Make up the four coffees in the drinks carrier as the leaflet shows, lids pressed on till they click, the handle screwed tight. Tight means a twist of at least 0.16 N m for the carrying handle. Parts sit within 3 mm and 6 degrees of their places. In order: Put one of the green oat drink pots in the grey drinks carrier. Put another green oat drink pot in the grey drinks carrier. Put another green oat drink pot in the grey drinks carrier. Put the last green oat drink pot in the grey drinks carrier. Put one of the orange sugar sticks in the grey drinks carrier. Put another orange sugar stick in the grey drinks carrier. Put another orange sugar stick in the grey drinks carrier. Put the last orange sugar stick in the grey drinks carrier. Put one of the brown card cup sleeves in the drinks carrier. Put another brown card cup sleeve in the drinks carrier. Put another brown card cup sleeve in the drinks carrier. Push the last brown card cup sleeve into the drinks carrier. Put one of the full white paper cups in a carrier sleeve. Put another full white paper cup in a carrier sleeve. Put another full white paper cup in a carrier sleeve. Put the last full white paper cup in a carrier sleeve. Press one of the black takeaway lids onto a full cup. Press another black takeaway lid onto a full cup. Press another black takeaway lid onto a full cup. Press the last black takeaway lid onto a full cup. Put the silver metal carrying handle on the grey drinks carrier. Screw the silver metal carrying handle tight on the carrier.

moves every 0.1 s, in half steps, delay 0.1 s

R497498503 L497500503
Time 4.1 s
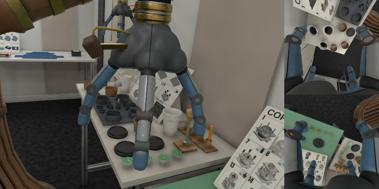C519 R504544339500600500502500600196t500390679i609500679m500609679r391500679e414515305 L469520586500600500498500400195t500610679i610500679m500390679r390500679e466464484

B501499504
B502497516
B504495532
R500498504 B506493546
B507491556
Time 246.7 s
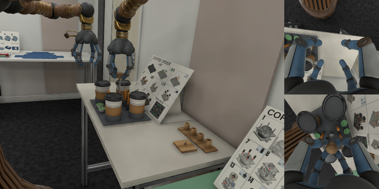C519 R477564506500600500570500428043t500469678i531500678m500531678r469500678e501460410 L424561555500600500403500524093t500556679i556500678m500444679r444500678e348494625

R498498496500428500500t500499501r499500501e503514501
R499498498500410500500
R499498498500408500500i501500500e504518500
R498500496500408500500
R498500496499406498500e503512501
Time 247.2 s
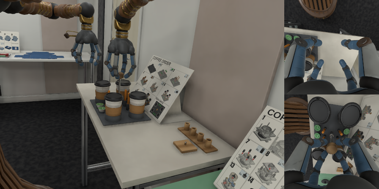C519 R477563506500600500599500484046t500467679i532500678m500532678r467500679e502463409 L424561555500600500403500524093t500556679i556500678m500444679r444500678e348494625

R498500496499406498500
R499498498500408500500e503514501
R499498498500408500500
R498498496500408500500e503514501
R498498496500408500500
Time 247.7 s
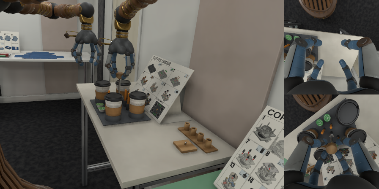C519 R477563506500600500573500568046t500467679i533500678m500532678r467500679e503467408 L424561555500600500403500524093t500556679i556500678m500444679r444500678e348494625

R498498496499406498500e502512504
R498500496499406498500
R499498498500408500500e502514504
R499498498500408500500
R499498498499406498500e502510504
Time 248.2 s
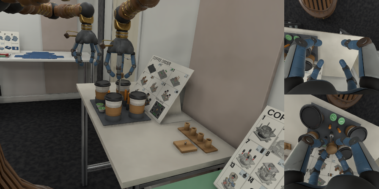C519 R477563506500600500492500600046t500467679i533500678m500532678r467500679e503470408 L424561555500600500403500524093t500556679i556500678m500444679r444500678e348494625

R498500496499406498500e502506499
R498498496500408500500
R498498496500408500500e502512499
R498498496500408500500e501506502
R499498498500406500500
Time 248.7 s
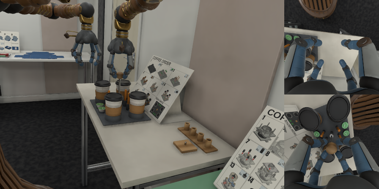C519 R478563506500600500417500555046t500467679i533500678m500532678r467500679e504472407 L424561555500600500403500524093t500556679i556500678m500444679r444500678e348494625

R499498498500406500500e502510499
R498498496501408497500
R498498496501408497500e500506504
R498500496500408500500
R499498498500408500500e501508502
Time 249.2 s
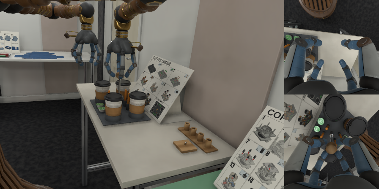C519 R477563506501600500405501469046t500467679i533500678m500532678r467500679e504474407 L424561555500600500403500524093t500556679i556500678m500444679r444500678e348494625

R499498498500406500500
R498498496500406500500e500506504
R498500496500408500500
R498498496502414499500e500506500
R498498496502448499500
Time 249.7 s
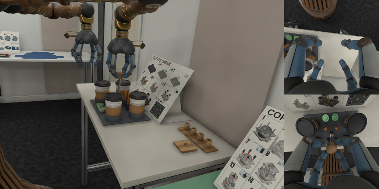C519 R477563506500600500466500406046t500467679i533500678m500532678r467500679e504476407 L424561555500600500403500524093t500556679i556500678m500444679r444500678e348494625

R498498496500482500500
R499498498500498500500
hold
Rt500504500i498500501m500498501r504500500
R498500496t500506500i496500501m500496501r506500500
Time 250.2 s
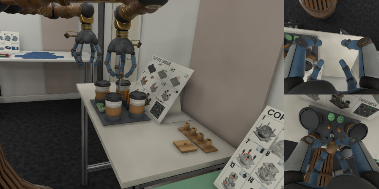C519 R477563506500600500489500401046t500467679i533500678m500532678r467500679e504476407 L424561555500600500403500524093t500556679i556500678m500444679r444500678e348494625

Rt500506499i495500500m500495500
Rt500501499i497500499m500498499r502500499
Rt500504498i494500497m500494497r506500497
Rt500507497i491500496m500491496r510500495
Rt500510496i486500494m500486494r514500494
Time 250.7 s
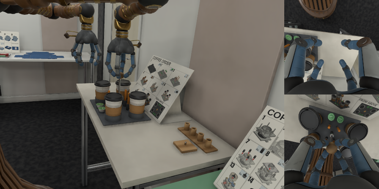C519 R477563506500600500489500401035t500473678i528500678m500527678r473500678e504476407 L424561555500600500403500524093t500556679i556500678m500444679r444500678e348494625

Rt500511495i485500493m500486493r515500493
R498496496500506500500
R498496496500540500500t500510496i487500494m500487494
R498498496500576500500t500509496m500488494r513499494e500498504
R498498496500592500500i488500494r512499494
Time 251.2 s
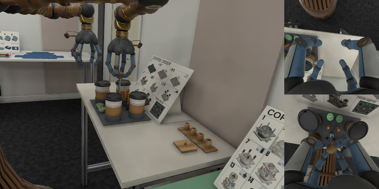C519 R477563506500600500476500403032t500474678i526500678m500526678r475501678e504476407 L424561555500600500403500524093t500556679i556500678m500444679r444500678e348494625

R498498496500594500500t500508496i489500495m500489495e500494500
R498498496500594500500m500490495r511499495
R498498496500594500500i490500495e499494507
R498498496500594500500t500508496m500491496r510499495 L498498496
R498498496500592500500e500494500
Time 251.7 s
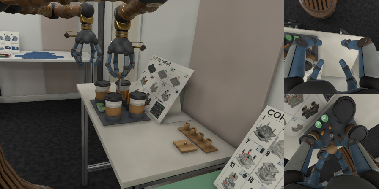C519 R477563507500600500409500459032t500474678i526500678m500526678r475500678e504474407 L424561555500600500403500524093t500556679i556500678m500444679r444500678e348494625

R498498496501592502500
R498498495501594502500e499494503
R498498495500594500500
R498498496500594500500e499494507
R498498496501594502500
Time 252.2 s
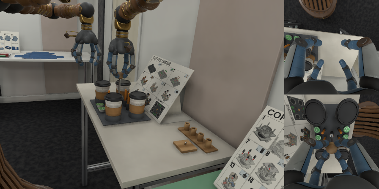C519 R478563506501600500411500546032t500474678i526500678m500526678r475500678e504472407 L424561555500600500403500524093t500556679i556500678m500444679r444500678e348494625

R498498495501594502500m500490495r511499494e498490501
R498498496500594500500
R497498497500594500500
R497496497500594500500t500508496i489500495m500488494r512499494e499494507
R498498496501592502500
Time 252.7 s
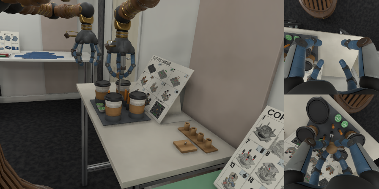C519 R478563506501600500482500598032t500474678i526500678m500526678r475500678e503470408 L424561555500600500403500524093t500556679i556500678m500444679r444500678e348494625

R498498496501592502500t500509496r513499494e498488501
R498496496500594500500
R497496497500594500500
R497498497502594499500e499492503
R498498496502594499500
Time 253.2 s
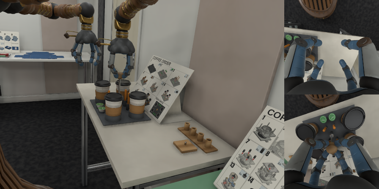C519 R478563506500600500567500575032t500475678i526500678m500526678r475501678e503467408 L424561555500600500403500524093t500556679i556500678m500444679r444500678e348494625

R498498496501594502500t500508496r512499495e497488503
R498498496501594502500
R499498498502592499500i490500495m499489495r511498495
R498498496502592499500e497488503
R498498496500594500500
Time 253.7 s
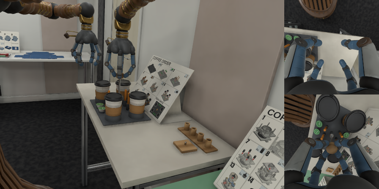C519 R477563506500600500600500494032t500475678i526500678m500526678r475501678e502464409 L424561555500600500403500524093t500556679i556500678m500444679r444500678e348494625

R499498498500594500500e497486508
R499498498500584500500
R498498496502550499500
R498498496502516499500
hold
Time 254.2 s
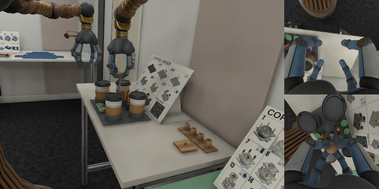C519 R477563506500600500568500427032t500475678i527500678m500526678r475500678e501460410 L424561555500600500403500524093t500556679i556500678m500444679r444500678e348494625

hold
Rt500505497i493500497m499493496r507499496
Rt500502499i498500499m500498499r502500499
Rt500499500i501500500m500501500r499500500
Rt500499500i501500500m500501500r499500500
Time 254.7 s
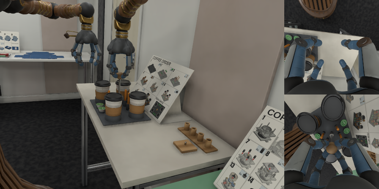C519 R477563506500600500567500426033t500474678i527500678m500526678r474500678e501460410 L424561555500600500403500524093t500556679i556500678m500444679r444500678e348494625

Rt500498500i502500500m500502500r498500500
Rt500498500i502500500m500502500r498500500
Rt500497500i503500500m500503500r497500500
Rt500497500r496500500
Rt500497500m500502500r496500500
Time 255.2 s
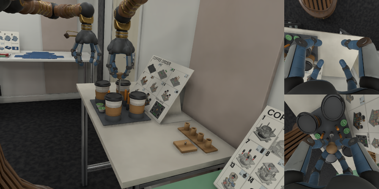C519 R477563506500600500567500426039t500471678i530500678m500529678r472500678e501460410 L424561555500600500403500524093t500556679i556500678m500444679r444500678e348494625

Ri501500501m500502501
R499498498500492500500i501500501r498500501
R499498498500456500500e501506502
R498498496500424500500m500501500
R498498496500412500500e505518496
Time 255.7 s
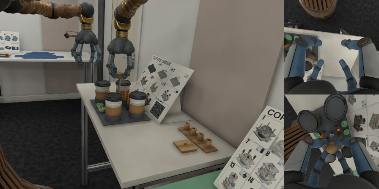C519 R477563506500600500578500437045t500468678i532500679m500532679r467500679e501460410 L424561555500600500403500524093t500556679i556500678m500444679r444500678e348494625

R500498496500408500500
R498500496500408500500e504514498
R498500496500410500500
R499498498499410498500
R499498498499408498500e503518503
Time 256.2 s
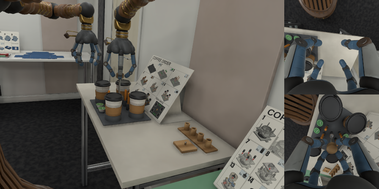C519 R477563506500600500598500519045t500468678i532500679m500533679r467500679e502464409 L424561554500600500403500524093t500556679i556500678m500444679r444500678e348494625

R499500498500408500500e502510504
R498500496500410500500
R498498496500410500500e503514497
R498498496500410500500
R498498496499410498500e503514501
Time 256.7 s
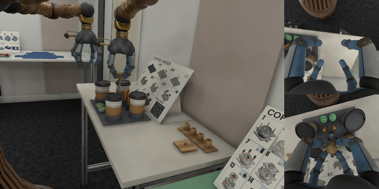C519 R477563506500600500547500588045t500468678i532500679m500533679r467500679e503468408 L424561555500600500403500524093t500556679i556500678m500444679r444500678e348494625

R499500498499408498500e503510501
R499500498500408500500
R499498498500410500500e502510499
R498498496499410498500
R498498496499410498500e501508506
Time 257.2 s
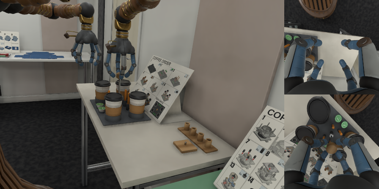C519 R478563506500600500462500592045t500468678i532500679m500533679r467500679e504470407 L424561555500600500403500524093t500556679i556500678m500444679r444500678e348494625

R498500496500408500500
R498500496500408500500e502510499
R498500496500410500500
R497498499500410500500e502508499
R499498498500410500500
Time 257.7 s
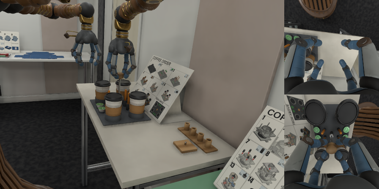C519 R478563506500600500404500529045t500468678i532500679m500533679r467500679e504473407 L424561554500600500403500524093t500556679i556500678m500444679r444500678e348494625

R499496498501410497500e501508502
R498498496502408499500e500504500
R498500496500408500500
R498500496500410500500e501510502
R498498496500410500500
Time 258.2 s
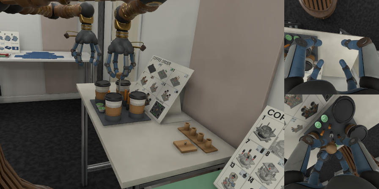C519 R477563506500600500417500444045t500468678i532500679m500533679r467500679e504475407 L424561554500600500403500524093t500556679i556500678m500444679r444500678e348494625

R498498496502410499500e500504500
R499500498502410499500
R498498496499424498500
R498498496499460498500
R499498498500488500500
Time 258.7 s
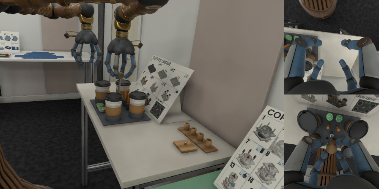C519 R477563506500600500485500401045t500468678i532500679m500533679r467500679e504476407 L424561554500600500403500524093t500556679i556500678m500444679r444500678e348494625

hold
hold
Rt500504501i495500500m500496501r505500500
Ri494500500
Rt500505500i494500500m500495500r506500500
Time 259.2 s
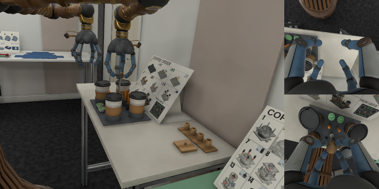C519 R477563506500600500491500400042t500470679i530500679m500531679r469500679e504477407 L424561555500600500403500524093t500556679i556500678m500444679r444500678e348494625

Ri496500498m500496498r504500498
Rt500505497i492500496m500492496r508500496
hold
R498498496500516500500t500505497i492500496m500493497e501496497
R498498496502552499500t500506497i490499495m500492496r508500496
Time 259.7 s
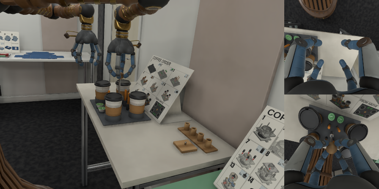C519 R477563506500600500489500401034t500473678i527500679m500526678r474501678e504477407 L424561555500600500403500524093t500556679i556500678m500444679r444500678e348494625

R498498496500582500500t500507497i489500495m500491496r509499496e500498504
R498498496500594500500i488500495m500490496r510499496
R498498496500594500500t500509496i486501494m499489495r512499495e499492503
R498496496500594500500t500510496i485501493m499487494r513499494
R498498496500594500500t500510495r514499493e500496500
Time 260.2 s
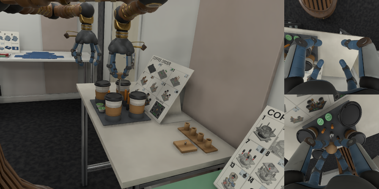C519 R477563506500600500421500439032t500473678i526500678m500525678r474500678e504475407 L424561555500600500403500524093t500556679i556500678m500444679r444500678e348494625

R498498496502594499500m500488494
R498498496500594500500t500509496r513499494e500496504
R498498496501594502500i487500494m500489495
R498498496501592502500e499494503
R498498496500592500500
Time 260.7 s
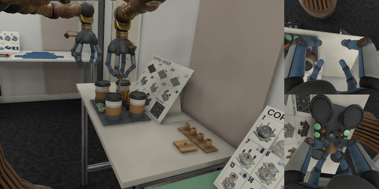C519 R477564506500600500403500525032t500474678i526500678m500525678r474500678e504474407 L424561555500600500403500524093t500556679i556500678m500444679r444500678e348494625

R498498496500594500500t500508496i488500494r512498494e499492503
R498498496500594500500m500490495r511498495
R498498496500594500500e500494500
R498498496501594502500
R498498496501594502500e499492503
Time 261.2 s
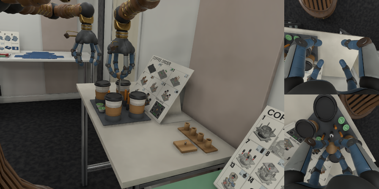C519 R478564506500600500460500592032t500474678i526500678m500526678r474501678e504471408 L424561555500600500403500524093t500556679i556500678m500444679r444500678e348494625

R498498496500594500500
R498498496500594500500e499492503
R498498496500594500500
R498498496500592500500e499492503
R498498496503592501500
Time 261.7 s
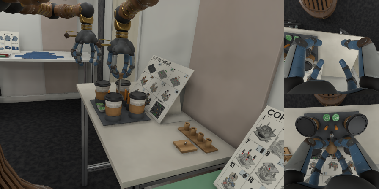C519 R478564506500600500548500588032t500474678i526500678m500526678r474501678e503468408 L424561555500600500403500524093t500556679i556500678m500444679r444500678e348494625

R498498496503594501500e498492501
R498498496500594500500
R498498496500594500500e498490505
R498498496501594502500
R498498496501594502500e497488503
